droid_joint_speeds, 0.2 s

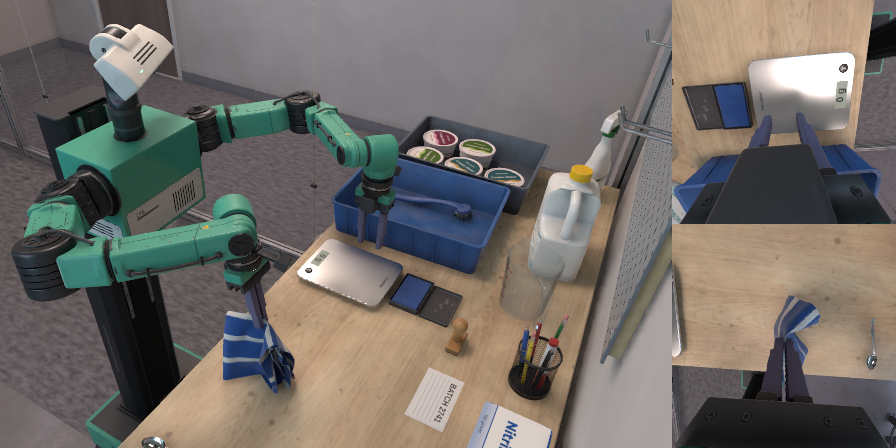R joints 110 46 -101 93 -83 86 46, 477 -132 1035, 17 0 -99, 0 -100 0, 3. L joints 100 44 -92 86 100 -93 -47, 540 212 1019, 0 -7 -100, -100 -1 0, 35. Torso joints 761. Camera 936 -700 1807, -38 71 -60, 87 49 3

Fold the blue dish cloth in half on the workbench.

[-0.15, -0.49, 0.01, -0.13, -0.05, -0.13, 0.36, 0.94, 0.00, -0.01, 0.00, 0.00, 0.00, 0.00, 0.01, 0.56, 0.000]
